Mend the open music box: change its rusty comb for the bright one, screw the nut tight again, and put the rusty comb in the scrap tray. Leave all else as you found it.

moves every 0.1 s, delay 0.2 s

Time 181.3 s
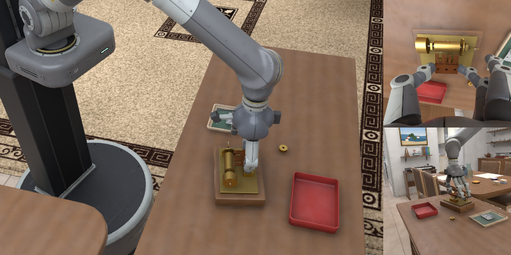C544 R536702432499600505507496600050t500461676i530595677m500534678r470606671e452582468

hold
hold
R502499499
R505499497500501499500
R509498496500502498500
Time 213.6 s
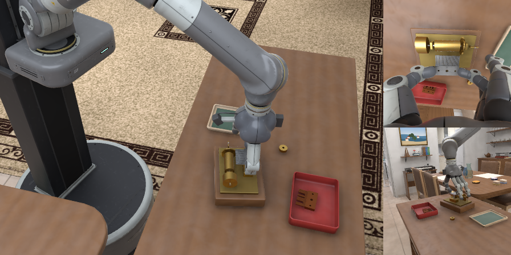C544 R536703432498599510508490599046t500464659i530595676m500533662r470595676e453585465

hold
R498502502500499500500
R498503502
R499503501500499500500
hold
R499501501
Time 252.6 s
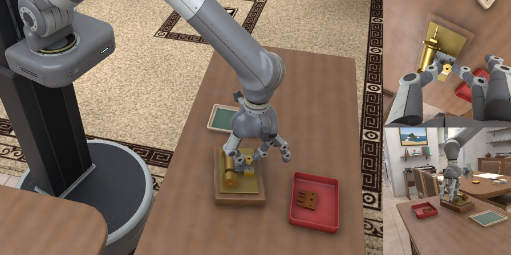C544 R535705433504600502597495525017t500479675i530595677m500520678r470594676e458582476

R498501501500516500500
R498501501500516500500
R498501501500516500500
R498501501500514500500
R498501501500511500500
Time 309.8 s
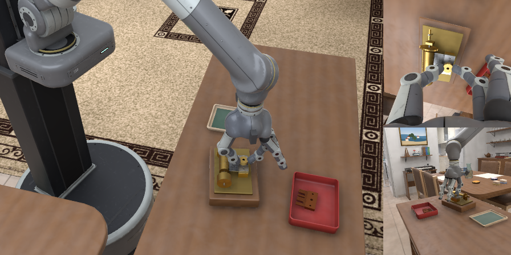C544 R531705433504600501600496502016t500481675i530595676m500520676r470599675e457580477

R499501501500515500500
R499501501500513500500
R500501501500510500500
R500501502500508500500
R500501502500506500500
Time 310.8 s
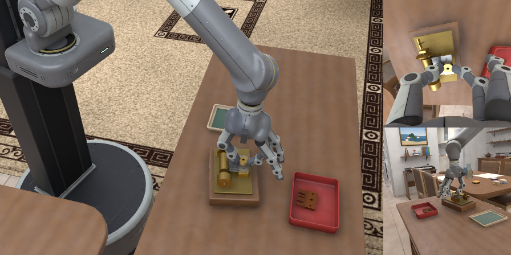C544 R531705434504600500595496469016t500481675i530595676m500520676r470599675e459580479

R500501502500509500500
R500501503500512500500
R500501503500514500500
R500501502500515500500
R500501501500516500500
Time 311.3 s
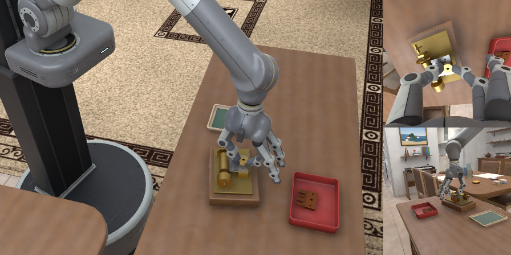C544 R531705434504600499589496454016t500481675i530595676m500520676r470599675e459580480

R499502501500514500500
R499502500500511501500
R498502500500509501500
R498502499500507501500
hold
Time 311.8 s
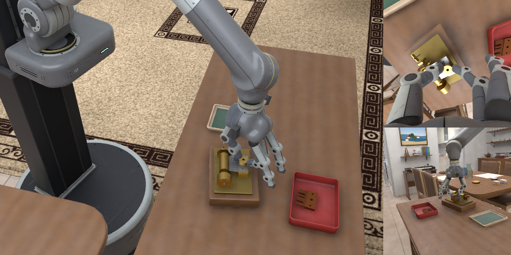C544 R532705435505600498576495435018t500480675i530595676m500521677r470599675e460580482

hold
R497502499500501501500r500499500
R497502499500498501500t500517492i500507496m500472487r500506496
R498501499500496500500t500502498i500517491m500490496r500515491
R498500498500495500500t500491500i500522486m500504500r500516490
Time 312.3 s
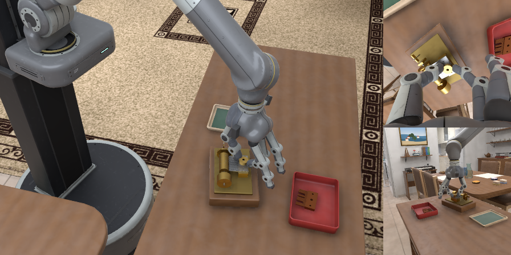C544 R532705435504600498576495435018t500480675i530595676m500522677r470599675e461580483

R498500498500492501500t500490501i500520486m500507501r500516489
R498499499500489501500t500490501i500513490m500508501r500513490
R499499500500488500500t500494501i500510492m500505501r500510491
R499500501500487500500t500498500i500505496
R499501501500483500500m500499500
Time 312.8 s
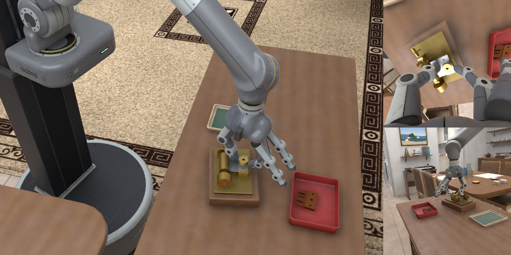C544 R531705434504600499586496450034t500470676i530622659m500528678r470623659e460580481

R499501501500478500500m500499500r500505496
R499500501500473500500r500505496
R499500501500468500500
R499500501500466500500
R499501500500466500500
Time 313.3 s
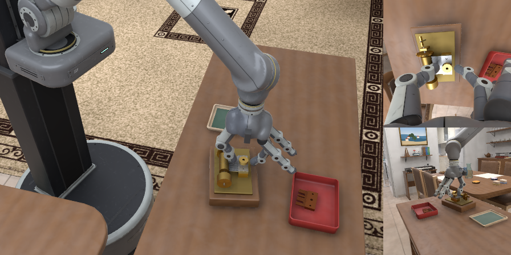C544 R531705433504600501600496494034t500470676i530624657m500527678r470624658e457580477

R499501500500466500500
R499501501500466500500
R499501501500466500500
R499500501500467500500
R499500501500471500500
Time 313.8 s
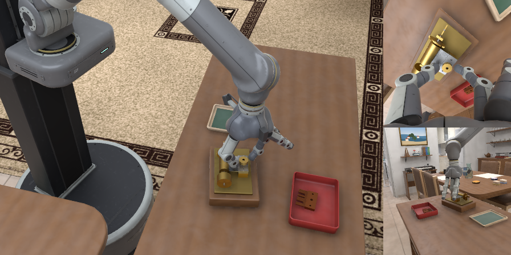C544 R532705432503600503585496552034t500470676i530624657m500527678r470625657e455581473

R498500501500477500500
R498501501500483500500
R497501501500488500500
R496501502500493500500
Rm500496499
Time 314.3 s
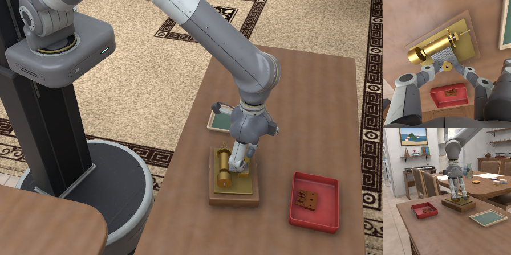C544 R534705431502600504552496586037t500470676i530624657m500530679r470625657e453582469

Rm500495499
R495501502
Rm500494498
R495501502501504501500m500493498
R495500502502508500500
R496500501503511499500m500493498
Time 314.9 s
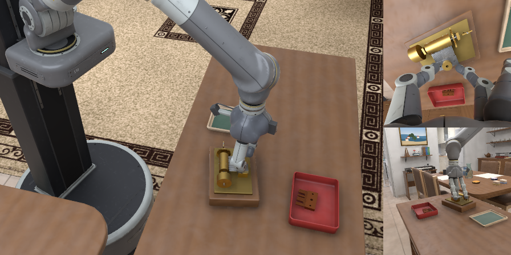C544 R533705431502600504551495586037t500470676i530624657m500530679r470625657e452582469

R496500500503513499500m500493498
R497500500502514499500
R498500501502515498500m500499500
R498501502502514499500m500503501
R498502502501512499500m500504501
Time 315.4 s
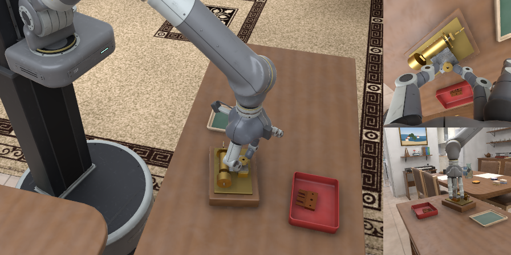C544 R532705431506600508569491572030t500470676i530624657m500523677r470625657e451581468

R499502502500509499500m500503501
R499501502500505500500
R499501502500502500500
hold
Rt500500501
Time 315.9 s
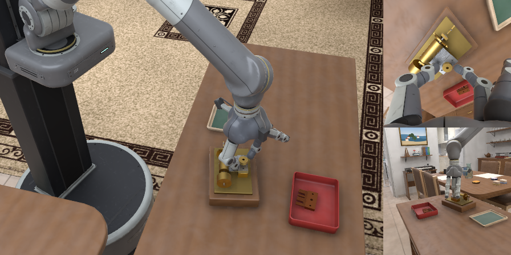C544 R532705432508599508580489559033t500470675i530624657m500527678r470625657e451580469

R499501501
Rt500503500m500496500
Rt500505500m500495500
Rt500505500
Rt500505500m500495500
Rt500505500m500499500
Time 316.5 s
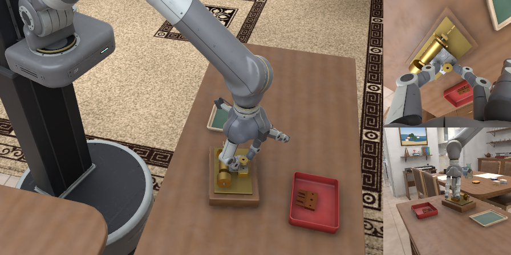C544 R532705432508599507580489559028t500473676i530624657m500524678r470625657e451580469

Rt500505500m500501500
Rt500505500m500501500
Rt500501500m500498500
Rt500508497i500497503m500485495r500498502
Rt500516493i500493506m500472488r500494505
Rt500523489m500464482r500492506
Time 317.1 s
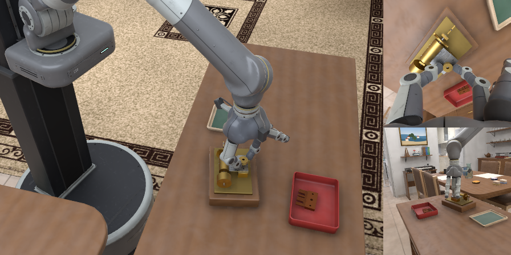C544 R532705432508599507580489559022t500478676i530624657m500523678r470625657e451580469

Ri500492506m500466484r500492506
Ri500492506m500466484r500492506
Ri500492506r500492505
Rt500522490i500492505r500492505
Ri500492505r500492505
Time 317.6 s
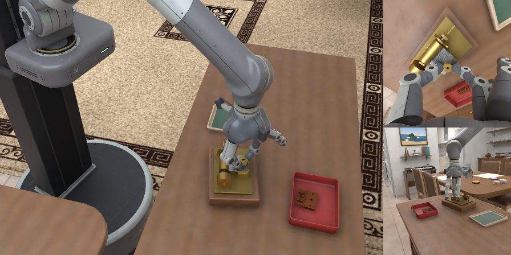C544 R532705432507599507580490559018t500479675i530613667m500520677r470613666e451580470

Ri500492505r500492505
R500501501501501499500i500492505r500492505
R499501501501503499500i500493504r500492504
R499501502500506499500i500496502r500492504
R499501501500510499500
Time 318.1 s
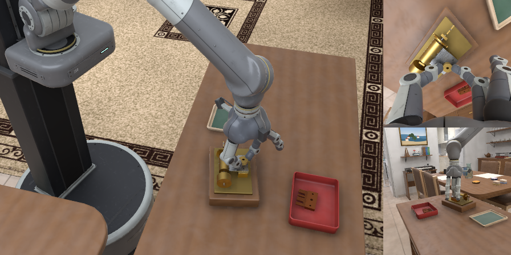C544 R532705432508599507581490557018t500479675i530602673m500520677r470602673e452580469

R498501501501514499500t500522490i500498501r500496502
R498502501501515499500
R498502501500515500500
R498501502500515500500
R498501502500515500500
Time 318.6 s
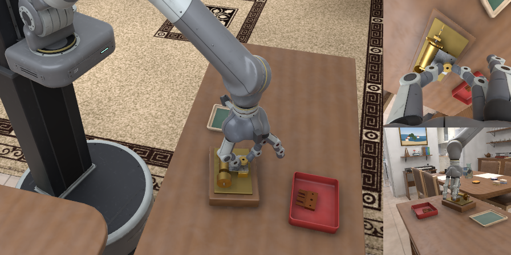C544 R531705432510599505593489534017t500480675i530598675m500520677r470595676e452579472

R498501501500512500500
R498500502500508500500
R498500502500504500500
hold
hold
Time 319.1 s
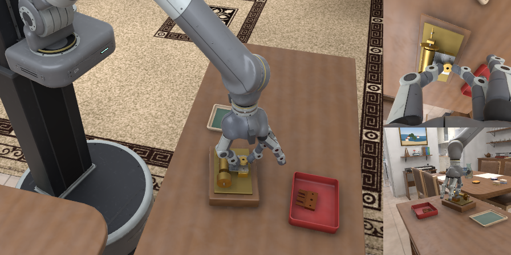C544 R531705433511599503598489516017t500480675i530598675m500520677r470595676e453578474

R499500501500503500500
R499500501500507500500
R499500501500511500500
R499500502500514500500
R499500502500515500500
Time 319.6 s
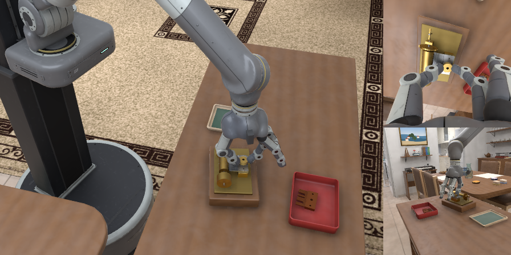C544 R531705433511599502599489506017t500480675i530598675m500520677r470595676e453578475

R499501501500515500500
R499501501500515500500
R500500501499514500500
R499501502499512500500
R499501502500509500500
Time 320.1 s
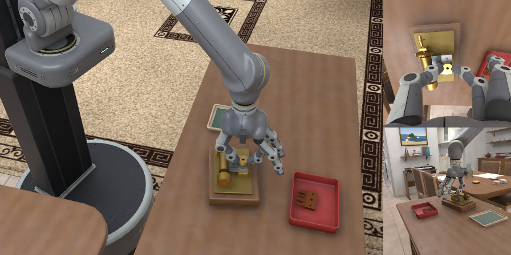C544 R531705433511599500597489480017t500480675i530598675m500520677r470595676e455577478

hold
hold
R499500501500503500500
R499500501500507500500
R500500502500511500500
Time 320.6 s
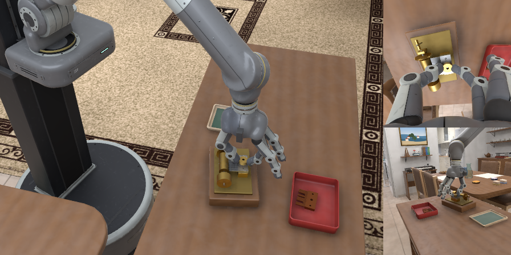C544 R531705434511599498594489469017t500480675i530598675m500520677r470595676e456577479

R500500502500513500500
R500500501500514500500
R500500501500515500500
R500500501499515500500
R500500501499514499500
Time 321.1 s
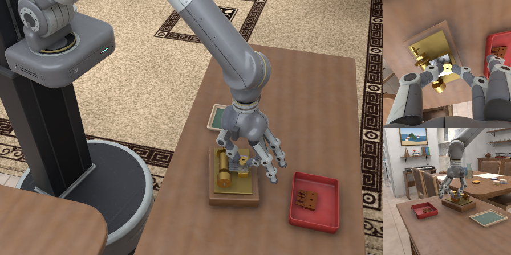C544 R531705434510599496583490445017t500480675i530598675m500520677r470595676e458577482

R500500501500511499500
R500501501500508500500
hold
hold
Rt500516494i500499500m500474489
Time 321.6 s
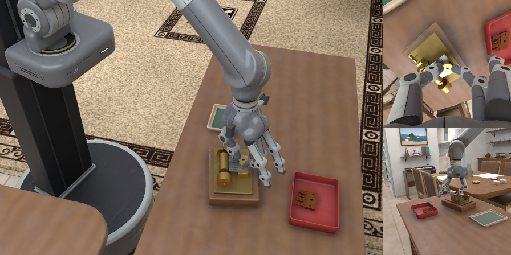C544 R531705435509599494572489431016t500480675i530598675m500520677r470595676e459577485

Rt500505498m500491497
R499500501t500499500i500501500m500501500
Rt500498500i500501500m500502500
Rt500497500m500503500
Rt500496500m500503500
Rt500494500i500513492m500505500r500514492
Rt500493501i500515491r500517491
Rt500492501i500516490r500517490
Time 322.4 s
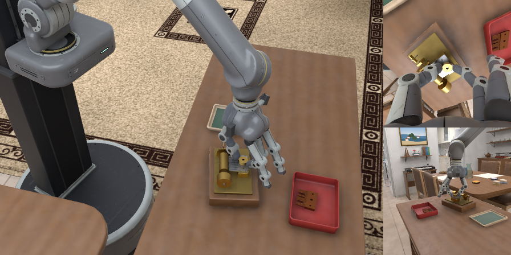C544 R531705435509599494572489431024t500476675i530598675m500524678r470595676e459577485

Ri500514490r500515490
Rt500494501i500511491r500513490
Rt500496501i500509492r500511492
hold
R499501501500494500500t500498501r500503497
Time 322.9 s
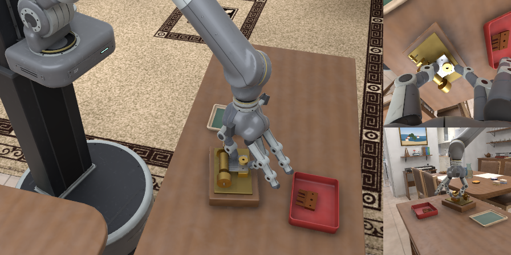C544 R531705435509599494572489431035t500468676i530621660m500527678r470621660e459577485

R499501501500487500500t500499501
R499501500500479500500i500501499
R499501500500473499500
R499501500500470499500t500501500
R498502500500470500500t500501500
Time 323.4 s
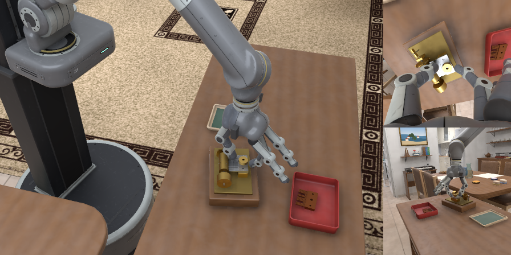C544 R531705434511599497589489456036t500468676i530624657m500527678r470624657e457577481

R499502500500470500500t500501500
R499501500500470500500
R499501500499471499500
R499501501500471499500
R500501501500470500500
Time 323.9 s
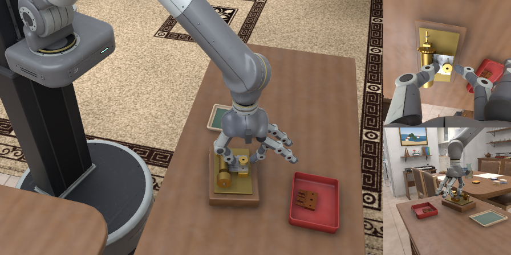C544 R531705433511599503599489513034t500470676i530624657m500527678r470624657e453578474

R500502499500471500500t500501500
R500502500500477500500
R500501501500484499500
R500501501500492499500
hold
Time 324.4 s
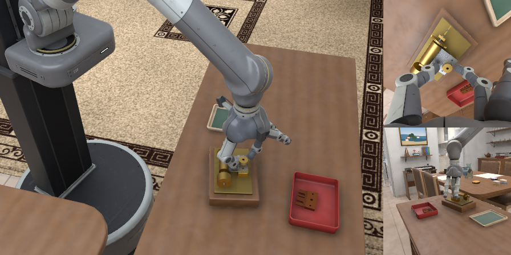C544 R532705432508599507582489557034t500470676i530624657m500527678r470624657e451580469

hold
Rt500504500m500496500
Rt500505500m500495500
R500502501
R500502502t500505500m500495500
R500502502501500500500t500505500m500500501
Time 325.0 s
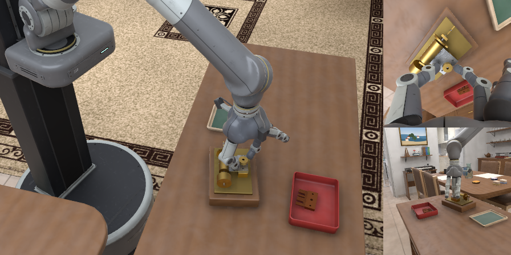C544 R531705432508599507580489559029t500473676i530624657m500525678r470624657e451580469

Rt500505500m500501500
Rt500505500m500501500
Rt500503499i500500501m500492498
Rt500511495i500496504m500478492r500496503
Rt500519491i500493506m500467485r500494505
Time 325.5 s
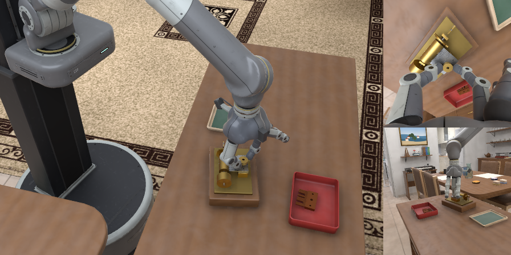C544 R531705432508599508580489559022t500478676i530625657m500524678r470624657e451580469

Rt500523490i500493506m500465483r500492506
Ri500492506r500492506
Ri500492506r500492506
R499501502500501499500i500492506r500492505
R499501502500504499500i500492505r500492505
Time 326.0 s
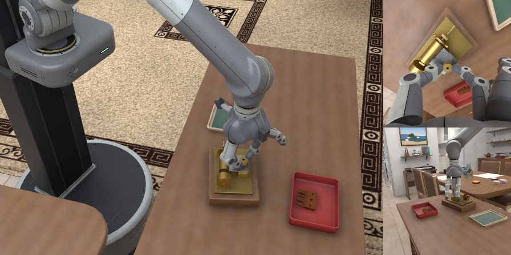C544 R532705432507599508580490559018t500479675i530616664m500521678r470616663e451580469

R499501502501507499500i500492505r500492505
R499501502501511499500i500492505r500494504
R499501502500514499500i500492505r500494504
R499501502500515500500t500521491i500492504r500494504
R499501502500515500500i500495503r500493504
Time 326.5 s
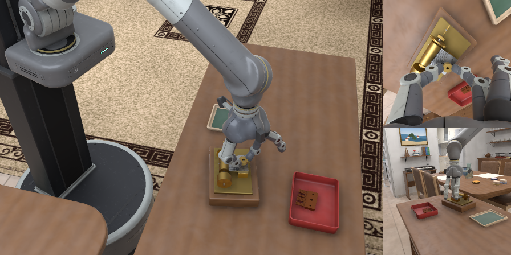C544 R531705432509599506589489545017t500480675i530603672m500520678r470604671e452579471

R499500501500515500500i500497501r500493504
R499500502500515500500i500497501r500494503
R499501501500512499500
R499501501500508499500i500497501
R499501501500504500500
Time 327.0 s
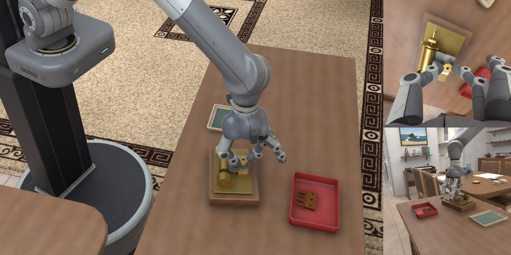C544 R531705433510599504597489521017t500480675i530597675m500520678r470596676e453579473

hold
hold
R499501501500503500500
R499501501500507500500
R499501501500511500500
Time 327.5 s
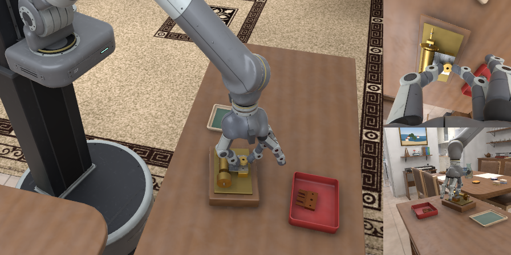C544 R531705433511599503598489514017t500480675i530595676m500520678r470595676e453578474

R499501501500514500500
R499501501500515499500
R499501501500515499500
R499501501500515500500
R499501501500515500500
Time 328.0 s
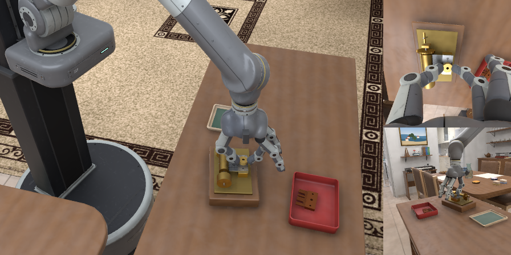C544 R531705433511599500599489489017t500480675i530595676m500520678r470595676e454577477

R499501501500512500500
R499501501500508500500
R499501501500505500500
hold
hold
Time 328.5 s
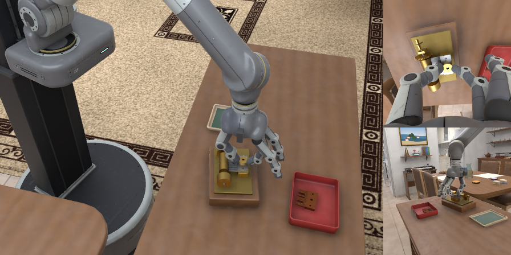C544 R531705434511599499595489470017t500480675i530595676m500520678r470595676e455577479

R499501501500503500500
R499501501500506500500
R499501501499510500500
R499501501499513499500
R500501501500515499500
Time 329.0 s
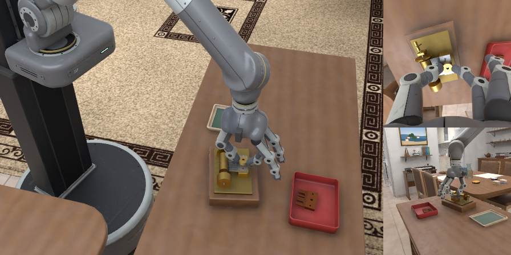C544 R531705434510599498592489463017t500480675i530595676m500520678r470595676e456577480

R500501501500515500500
R500501501500514500500
R499501501500514500500
R499501500500512500500
R499501499499509500500
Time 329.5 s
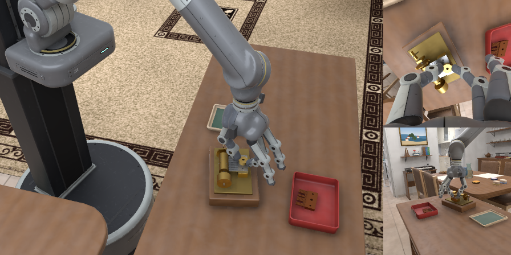C544 R532705435510599495579489439017t500480675i530595676m500520678r470595676e458577483

R498501499499506500500m500465482
hold
hold
hold
R499501499t500514494i500508496m500475488r500508496
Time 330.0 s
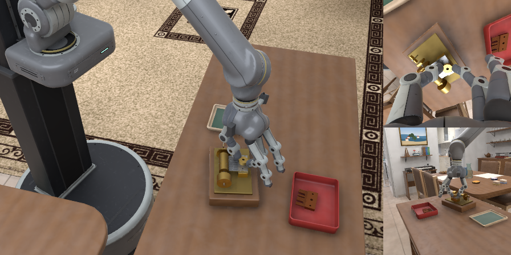C544 R532705435510599494573489433018t500479675i530595676m500521678r470595676e458577485

R500501500500502500500t500501498i500520489m500493496r500517491
Rt500492500i500522487m500506500r500522487
Rt500491501m500508501r500519487
Rt500491501i500514489m500509501r500514489
Rt500492502m500505501r500510492
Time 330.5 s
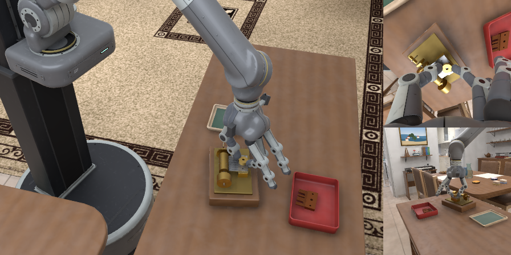C544 R532705435509599494572489431024t500475675i530615665m500523677r470615665e459577485

Rt500493501
hold
Rt500495501
R499501501500499500500m500499500
R498501501500493500500t500497501
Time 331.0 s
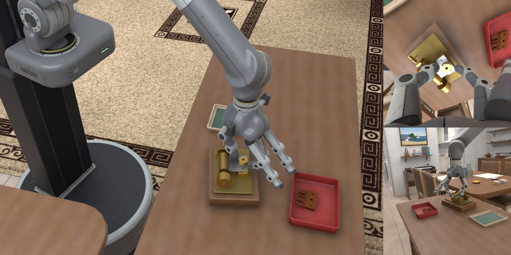C544 R532705435509599494571489431036t500469676i530624657m500528678r470625657e459577485

R498502501500486500500t500498501
R498502501499479500500t500499501
R499502501499473500500t500500501
R499502500500470500500
R499502499500469500500t500501501
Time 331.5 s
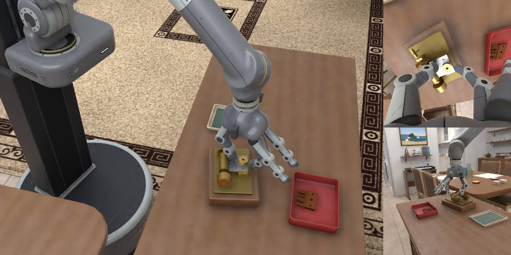C544 R531705434510599496586489451036t500468676i530624657m500527678r470625657e457577482

R498502499500469499500t500501500
R499502500500470499500
R500501500500470499500
R500501500500469500500
R500501500500470500500
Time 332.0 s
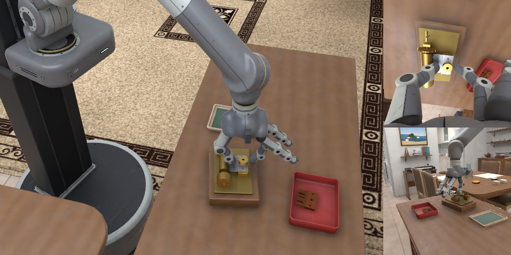C544 R531705433511599502599489507034t500470676i530624657m500527678r470625657e454578476

R500501501500471499500
R499501501500476499500t500501500
R500501501500483500500
R500501500500492500500
R500501501
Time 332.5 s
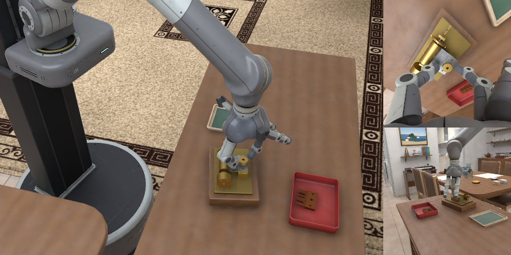C544 R531705432508599507583489555034t500470676i530624657m500527678r470625657e451580470

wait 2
Rt500506500m500495500
hold
Rm500495500
Rt500506500m500495500
Rt500505500m500495500
